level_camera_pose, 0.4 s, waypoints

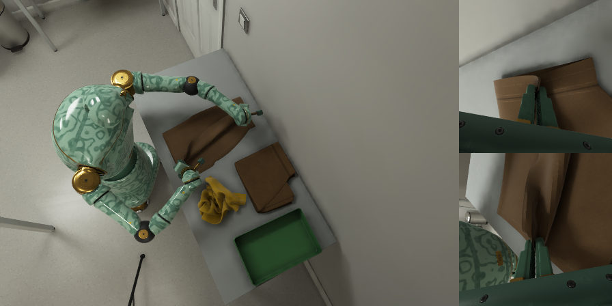R -152 1389 425, -32 72 62, 77 57 -27, 4. L 165 1396 711, 14 85 50, -3 51 -86, 5. Base. Camera 2224, 6 94 33, 100 -6 0
R462847356468572562577557473004 L541849428514585550497551414005 B500500500

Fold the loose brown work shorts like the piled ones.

R463850353467569564577560476003 L542851426510584554496554416003 B499501501
